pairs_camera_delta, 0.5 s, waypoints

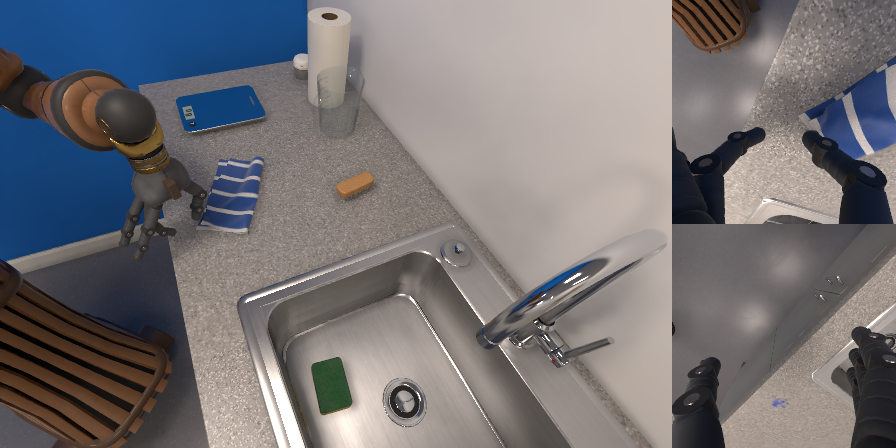R -171 382 165, -6 60 80, 35 -73 58, 126, tips 0 -75 145, 23 74 147, 0 74 147, -23 74 147. L -303 -5 668, 1 65 76, 68 -56 48, 37, tips 0 28 145, 23 -103 129, 0 -26 147, -23 -101 131. Camera 1507, 6 -60 -80

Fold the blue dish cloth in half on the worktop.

L: position x=+8 y=-12 z=+4 rotation rx=+0.1 ry=+6.1 rz=+8.4 grip=+13 thumb thumb_x=+0 thumb_y=+9 thumb_z=+0 index index_x=+0 index_y=+0 index_z=+0 middle middle_x=+0 middle_y=-9 middle_z=+0 ring ring_x=+0 ring_y=-2 ring_z=-1
